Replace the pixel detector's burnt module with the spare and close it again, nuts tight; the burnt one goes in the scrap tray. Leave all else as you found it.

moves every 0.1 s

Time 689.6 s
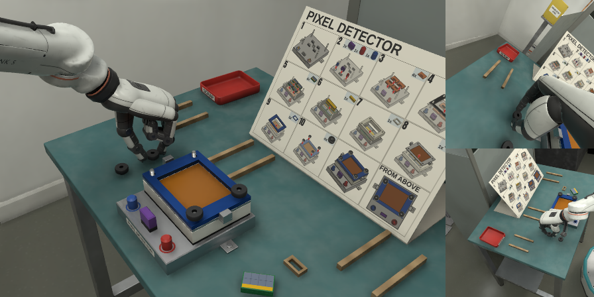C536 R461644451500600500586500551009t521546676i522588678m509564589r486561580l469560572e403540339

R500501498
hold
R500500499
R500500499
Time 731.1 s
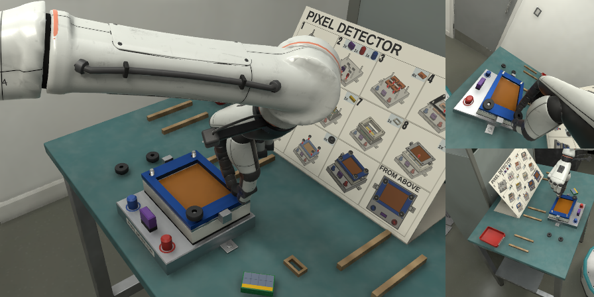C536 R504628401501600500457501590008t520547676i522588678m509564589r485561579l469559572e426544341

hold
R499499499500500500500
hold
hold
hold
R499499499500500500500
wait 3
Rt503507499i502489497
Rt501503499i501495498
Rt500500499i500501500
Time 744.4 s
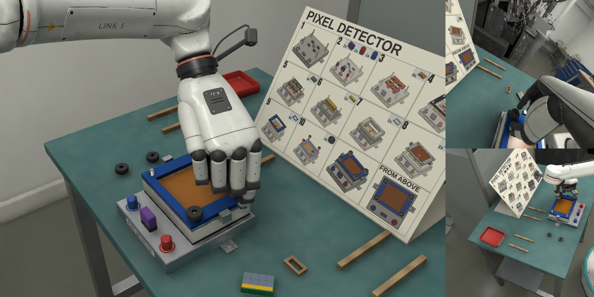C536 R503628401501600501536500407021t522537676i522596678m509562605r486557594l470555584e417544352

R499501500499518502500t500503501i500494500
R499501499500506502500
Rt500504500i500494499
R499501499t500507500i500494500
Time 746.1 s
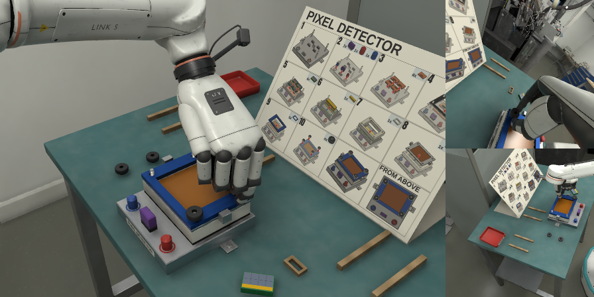C536 R503628401499600500551501414006t522547676i522587678m509562596r486558585l470558577e416543350

R499500500500469499500i502489497m500500496r500501496l500501497
R499500500501468500500t500508498m500500496r500501496l500501497
R498500500501468500500m500501497r500501497
R498500501501469500500
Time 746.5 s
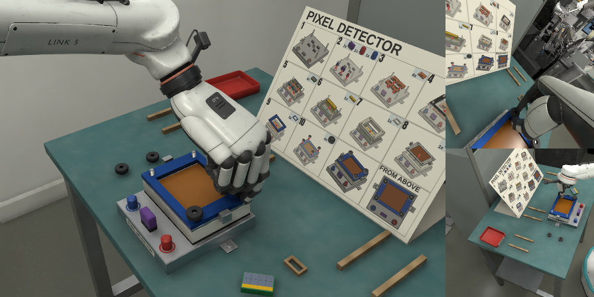C536 R504628400499600499588501452005t521549676i522589679m509562590r486559580l470559573e406540339

R498500502501469500500t501506499m500502498r500502499l500500499
R498500502502468500500t500504499
R497499502502469500500t501504499i502486496
R497500502502470500500
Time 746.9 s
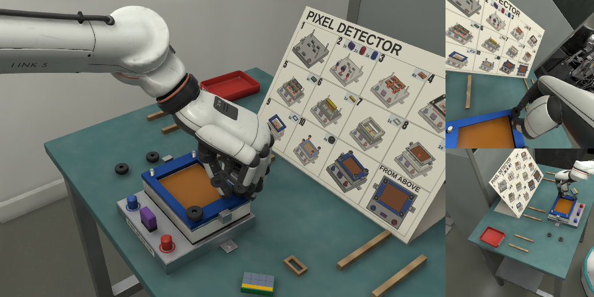C536 R504628400499600499600501492006t521550676i521591679m509564589r486561579l469559572e398540329

R497501502502470500500
R496500502501471500500
R495500501501475500500
R495501500502477501500
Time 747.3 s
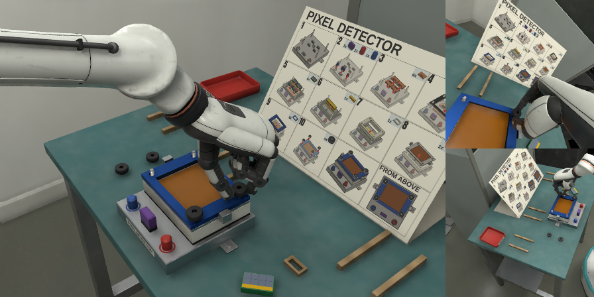C536 R504628401500600498593501538006t520551676i521594679m509564589r486561579l469559572e393540327

R495501500502477501500
R495501500501478501500
R495501500501479501500
R495501500501478502500
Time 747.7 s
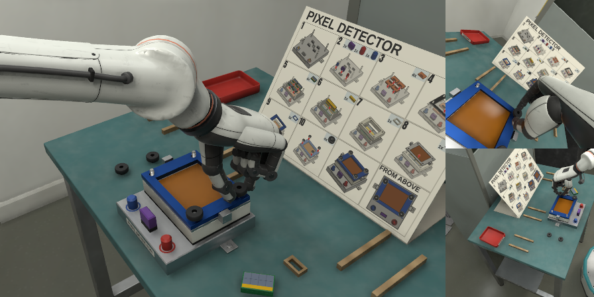C536 R504627401501600499575500566007t520550676i521594679m509564589r486561579l469559572e392540328

R495501500501477502500i503481495
R496501500501476501500t501502499
R496500499501474501500
R497500499501472502500i503482496
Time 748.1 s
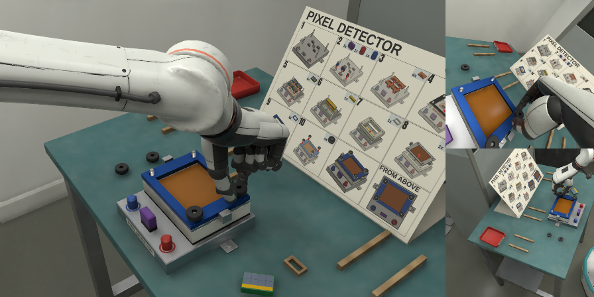C536 R503628402501600499545500589007t520550675i521592679m510564589r486561579l469559572e398540331

R497501498500470502500
R499501497500470501500
R500500497501469501500t501506499i501488497
R500500498500469502500
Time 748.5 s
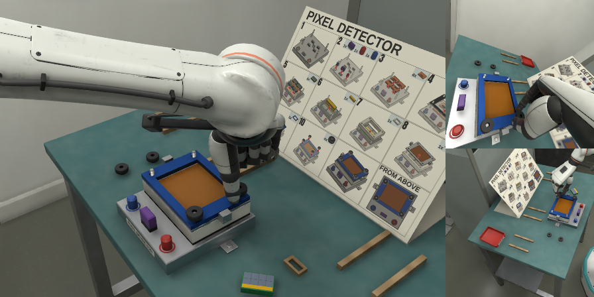C536 R502628401501600500500500600004t521550676i522587678m509564589r486561579l470559572e410540335

R500500498500469502500
R500500499500470502500
R500500499500476502500t501508498i502489497
R500500500500483502500
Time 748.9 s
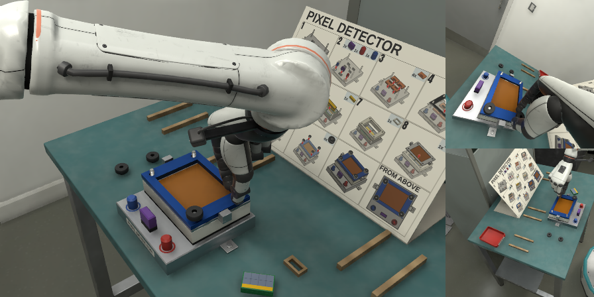C536 R503628401501600500462500592004t522549676i522585678m509564589r486561579l470559572e423543340

R500500501500491501500
hold
R499500500
hold
Rt499506498i501494498
Rt500502500i500498500
Rt500499500i500501500
Rt500499500i500501500
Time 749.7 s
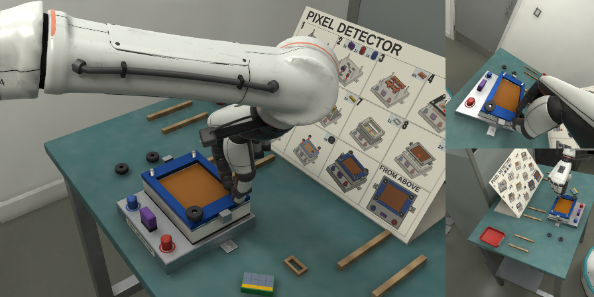C536 R503628401500600500457500591006t523548677i522586678m509564589r486561579l470559572e426544341

Rt500498500i500502500
Rt500498500i500503500
Rt499494500i499506500m500499503r500499503l500499502
Rt499490500i499509500m500499508r500498507l500498506
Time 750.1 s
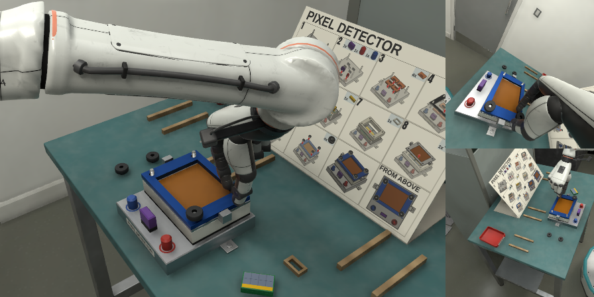C536 R503628401500600500457500590011t523544677i522590678m509564590r486561580l470559572e426544341

Rt499492500m500499508r500496509l501496508
Rr500498509l501498508
Rm499500503r500499506l500499506
Rm499500503r500500504
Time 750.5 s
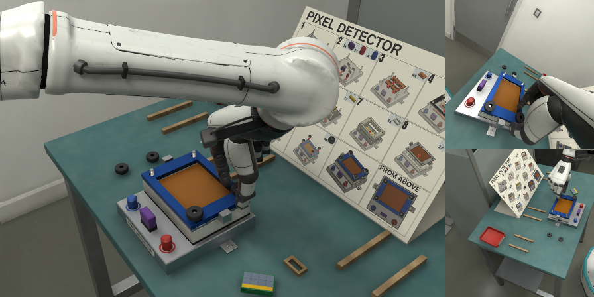C536 R503628401500600500457500590022t522536676i521597678m509562597r486557591l470555582e426544341

R500499500500502500500m500500503l500500502
R500499500500511500500m500500503
R499500499500522500500m500500503r500500501
R499499499500533500500m500500503
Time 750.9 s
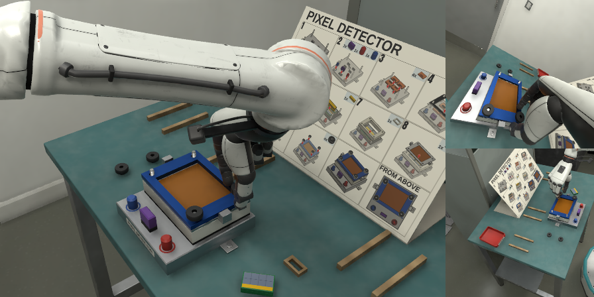C536 R503628401499600499473500596022t522536677i522597678m509562602r486557593l470555584e422543339

R499500499500540499500m500500503
R499500499500539498500m500500503
R499500499500536498500
R499500499500534499500
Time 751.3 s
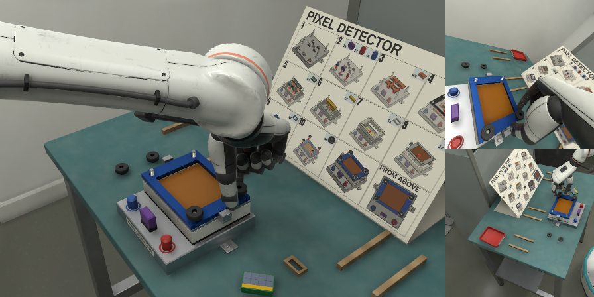C536 R503628401498600499530501595019t519539676i522597678m509562605r486557594l470555584e405540334

R498500499500529498500
R499500499500525498500t501497501
R499500499500523499500t501497501
R499500499499522499500
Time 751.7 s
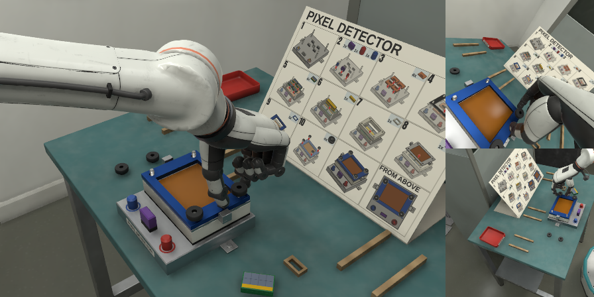C536 R503628401498600500566502575022t521536677i521598679m509562605r486557594l470555584e395540330

R499500500499522498500i500498499
R499500500500522498500
R500500500500521499500
R500500500499521500500i500497500
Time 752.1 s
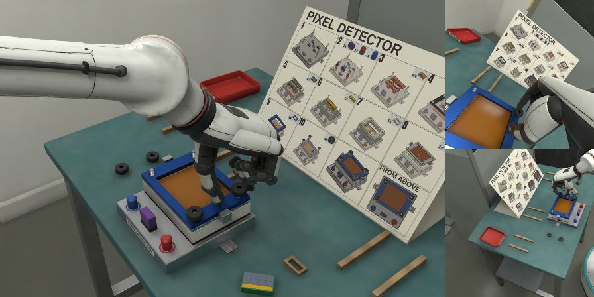C536 R503628401499600500585501553023t521535677i521598678m509562606r486557594l470555584e392540327

R500500500499522499500
R500500500499523499500t500501500
R500500499499525499500i500497499
R500500499499525500500
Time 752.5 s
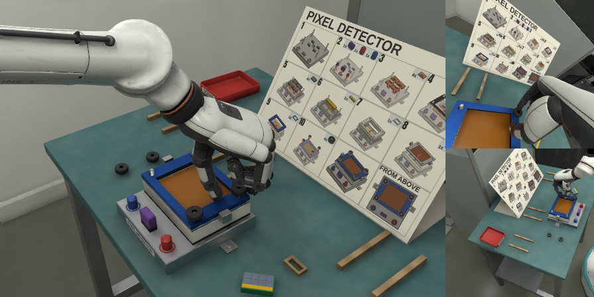C536 R503628401499600501599501516022t522536677i521597678m509562606r486557594l470555584e394540327

R500500500499530500500
R501500500499538500500i500499500
R501500501499544500500i500501501
R501500501498547501500
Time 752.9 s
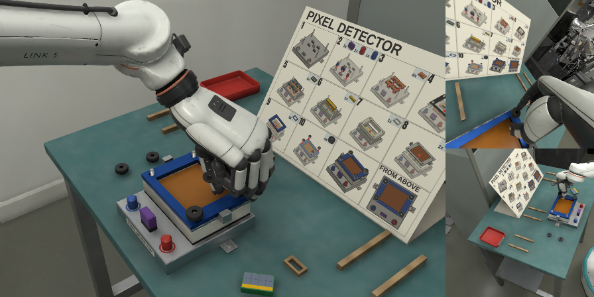C536 R504628401500600502592501461021t522536677i521595678m509562606r486557594l470555584e402540334

R501501501498547501500i500501500
R500501500498547501500
R500501500499543502500
R500501501499534502500
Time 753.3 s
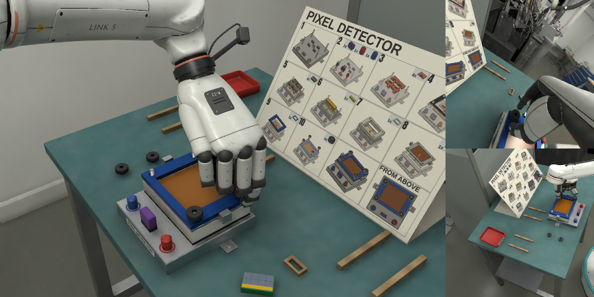C536 R505627401501600501545501411022t522536677i522596678m509562606r486557594l470555584e417543351

R499501500499522502500t500506499i500496500
R499501500
R499501500500502502500t500506500i500496500
Ri500496500
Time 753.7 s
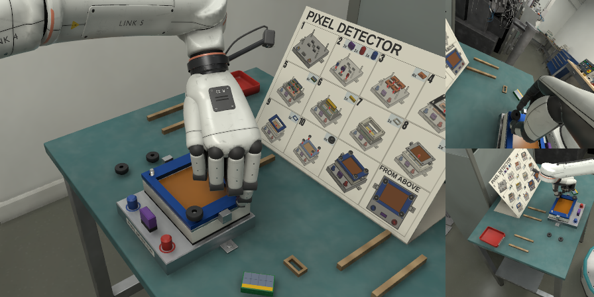C536 R505628401500600500526500403014t522542676i522592678m509562606r486557594l470555584e422546356

Rt499503500i500496500
Rt499499500i500495500
Ri500495500
Rt499501500i500499500
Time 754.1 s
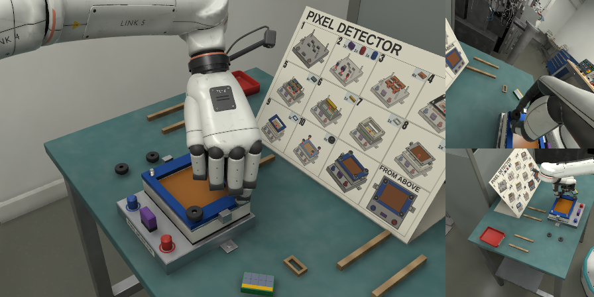C536 R504628401499600500526501403011t522542677i522588678m509562606r486557594l470555584e422546356

Rt500506499i500497499m500500499r500500499l500500499
Rt500510498i501494498m500499495r500500496l500500497
Rt501511497i502491497r500500496l501500496
Rm500500495r500500496l501501496
R500500499500497500500t500510497i501490497m500500495r500500496l501501496
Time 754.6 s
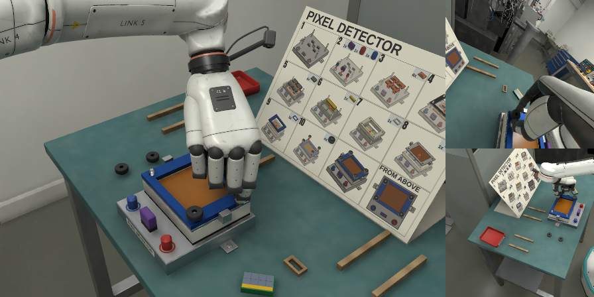C536 R504628401499600501526501404008t522545676i522587678m509562600r486557590l471556580e422546356

R500500498500491500500r500500496l500501497
R500500498500483499500m500500496r500501496l500500497
R500499499500475499500t500510498m500500496r500501496l500500497
R500499499500470500500
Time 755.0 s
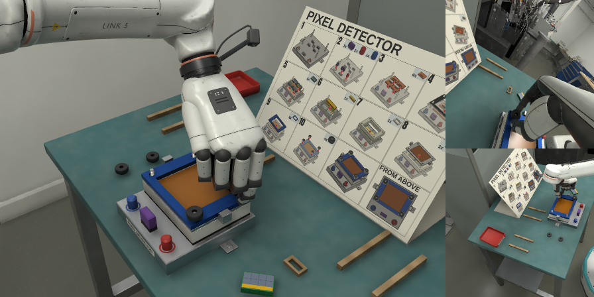C536 R505628401499600500549501413008t522545676i522587678m509562595r486558584l471556576e417543351

R500500499500469500500m500500496r500501496l500501497
R499500499501469499500
R498499500501469499500m500501497r499502498l499501499
R498499500501469499500m500502498r499502499l499501499
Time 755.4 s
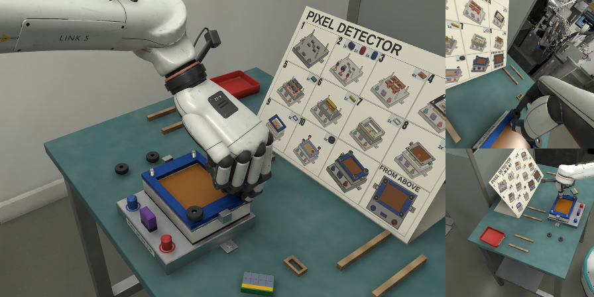C536 R505628401499600500580501440008t522546676i522588678m509562591r486559581l471557573e407540340

R499499500501469499500
R499499500501469500500
R498499501501469500500
R498499501502469499500
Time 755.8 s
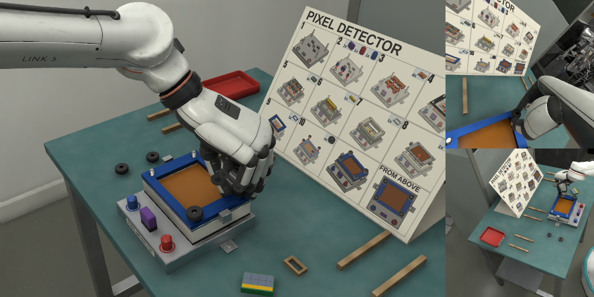C536 R505628401498600499598501483008t522547676i522589678m509564589r485561580l469558572e399540331

R497499500502470500500t501506498r500501499l500501500
R497499500501471500500
R497500500501474500500t501504499
R497500500502477500500
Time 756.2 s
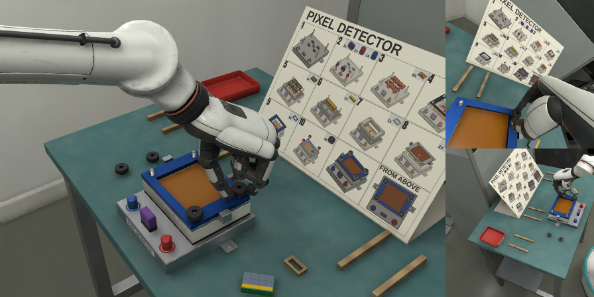C536 R505628401499600498596501528008t522548676i521591679m509564589r485561579l469559572e393540327

R497500500502478501500
R497500500501478501500
R496500500501479501500
R496500500501479501500
